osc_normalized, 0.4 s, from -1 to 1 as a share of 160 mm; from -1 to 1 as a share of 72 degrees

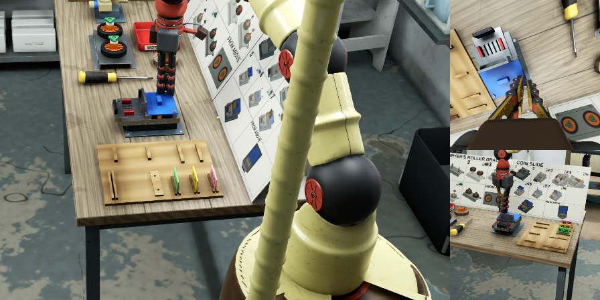R 762 -99 81, 0 0 -100, 81 -59 0, 8. Base. Camera -655 734 1113, 65 -48 -60, -53 -84 10

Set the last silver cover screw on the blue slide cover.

[0.006, -0.014, -0.001, 0.002, 0.001, -0.220, 0.92, 0.000, 0.000, 0.000]
